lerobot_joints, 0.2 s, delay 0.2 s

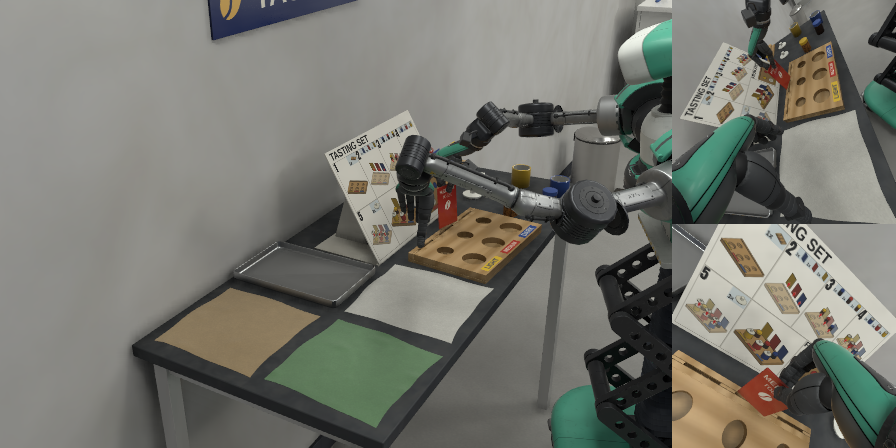R joints 85 26 -69 102 41 -108 86, 555 -69 964, 1 -1 -100, 89 -45 1, 0, tips 15 42 124, 18 55 125, 6 52 125, -10 43 56, -22 42 51. L joints 91 39 -48 48 98 -107 -76, 595 307 1022, 0 0 -100, 0 100 0, 96, tips 15 12 123, 21 -106 124, 4 -106 125, -13 -107 122, -28 -104 102. Torso joints 210. Base. Camera 523 1688 1676, 16 -89 -42, -99 -17 -3
{"right_j1.pos": 85.4, "right_j2.pos": 26.1, "right_j3.pos": -68.9, "right_j4.pos": 101.5, "right_j5.pos": 40.7, "right_j6.pos": -108.3, "right_j7.pos": 85.9, "right_grip.pos": 0, "right_thumb_x.pos": 14.7, "right_thumb_y.pos": 42.1, "right_thumb_z.pos": 124.0, "right_index_x.pos": 18.0, "right_index_y.pos": 54.6, "right_index_z.pos": 124.9, "right_middle_x.pos": 5.7, "right_middle_y.pos": 52.0, "right_middle_z.pos": 125.0, "right_ring_x.pos": -10.0, "right_ring_y.pos": 43.1, "right_ring_z.pos": 55.9, "right_little_x.pos": -22.1, "right_little_y.pos": 41.8, "right_little_z.pos": 51.1, "left_j1.pos": 91.2, "left_j2.pos": 39.2, "left_j3.pos": -48.0, "left_j4.pos": 48.0, "left_j5.pos": 98.1, "left_j6.pos": -106.6, "left_j7.pos": -76.3, "left_grip.pos": 100, "left_thumb_x.pos": 15.1, "left_thumb_y.pos": 12.0, "left_thumb_z.pos": 123.1, "left_index_x.pos": 21.1, "left_index_y.pos": -105.7, "left_index_z.pos": 124.2, "left_middle_x.pos": 4.0, "left_middle_y.pos": -106.2, "left_middle_z.pos": 125.3, "left_ring_x.pos": -12.5, "left_ring_y.pos": -106.9, "left_ring_z.pos": 121.6, "left_little_x.pos": -28.1, "left_little_y.pos": -104.4, "left_little_z.pos": 102.2, "t1.pos": 210.2, "forward.pos": 0.0, "left.pos": 0.0, "turn_left.pos": 0.0}

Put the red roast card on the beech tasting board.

{"right_j1.pos": 84.9, "right_j2.pos": 26.6, "right_j3.pos": -70.8, "right_j4.pos": 103.7, "right_j5.pos": 37.7, "right_j6.pos": -107.8, "right_j7.pos": 87.0, "right_grip.pos": 0, "right_thumb_x.pos": 17.7, "right_thumb_y.pos": 78.9, "right_thumb_z.pos": 103.1, "right_index_x.pos": 18.8, "right_index_y.pos": 35.4, "right_index_z.pos": 116.1, "right_middle_x.pos": 4.7, "right_middle_y.pos": 34.0, "right_middle_z.pos": 113.0, "right_ring_x.pos": -10.3, "right_ring_y.pos": 42.4, "right_ring_z.pos": 56.1, "right_little_x.pos": -21.6, "right_little_y.pos": 41.5, "right_little_z.pos": 51.0, "left_j1.pos": 91.2, "left_j2.pos": 39.2, "left_j3.pos": -48.0, "left_j4.pos": 48.0, "left_j5.pos": 98.1, "left_j6.pos": -106.6, "left_j7.pos": -76.3, "left_grip.pos": 100, "left_thumb_x.pos": 15.1, "left_thumb_y.pos": 12.0, "left_thumb_z.pos": 123.1, "left_index_x.pos": 21.1, "left_index_y.pos": -105.7, "left_index_z.pos": 124.2, "left_middle_x.pos": 4.0, "left_middle_y.pos": -106.2, "left_middle_z.pos": 125.3, "left_ring_x.pos": -12.5, "left_ring_y.pos": -106.9, "left_ring_z.pos": 121.6, "left_little_x.pos": -28.1, "left_little_y.pos": -104.4, "left_little_z.pos": 102.2, "t1.pos": 210.2, "forward.pos": 0.0, "left.pos": 0.0, "turn_left.pos": 0.0}
